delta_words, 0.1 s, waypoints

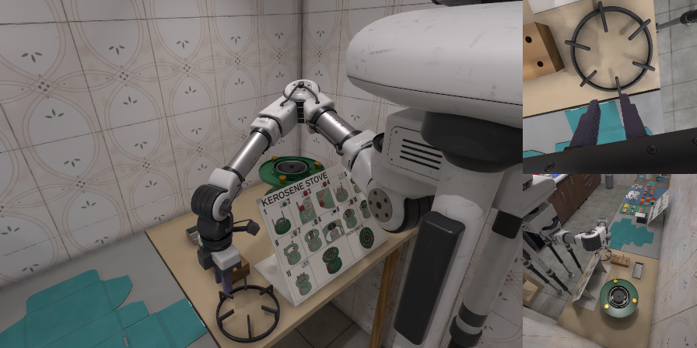R -116 540 502, 0 100 0, 59 0 -80, 27. Base. Camera 671, -2 45 89, 100 5 0

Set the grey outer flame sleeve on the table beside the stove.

R left 25 up 34 away 54 cw 1 B500500500
